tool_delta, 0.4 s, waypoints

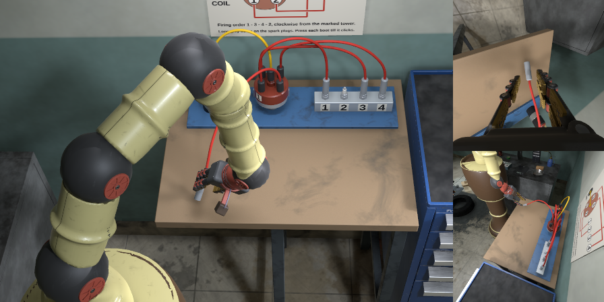R -150 1443 1002, -41 80 43, -86 -50 11, 39. Camera 2455, -6 79 61, 100 7 0

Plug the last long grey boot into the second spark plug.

R500500547505495491495
